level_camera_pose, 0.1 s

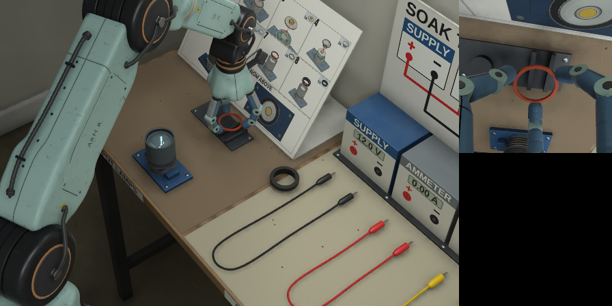R 6 1124 1133, 0 100 0, 27 0 -96, 49, tips 0 -32 146, 28 17 147, -28 16 146. Base. Camera 1169, 0 73 68, 100 0 0
R502781533500600500527500404049t500500500i500500500m500500500 B500500500

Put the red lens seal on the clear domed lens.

R501779533500600500527500404034t500502499i497498499m502499499
